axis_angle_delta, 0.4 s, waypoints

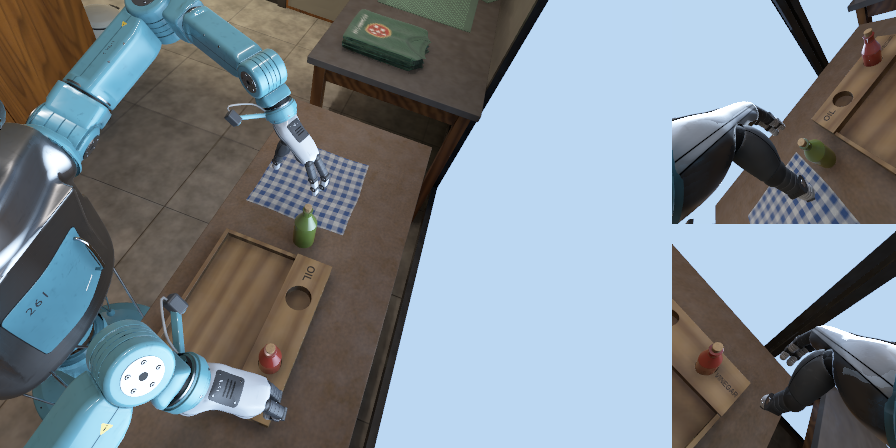R 560 -130 212, 0 0 -100, 100 0 0, 62, tips 15 8 125, 21 85 125, 4 86 125. L 530 318 213, -1 1 -100, -93 37 1, 94, tips 15 8 124, 21 -101 125, 4 -101 125. Base. Camera 618 -215 827, 2 58 -82, 97 18 15

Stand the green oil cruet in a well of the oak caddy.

right gripper: 6.2; thumb: 0.0 0.0 0.0; index: 0.0 0.0 0.0; middle: 0.0 0.0 0.0
left position: 3.9 -2.3 -5.0; rotation: -0.13 -0.15 -0.98 3.8; gripper: 9.3; thumb: 0.0 -0.1 0.0; middle: 0.0 0.1 0.0
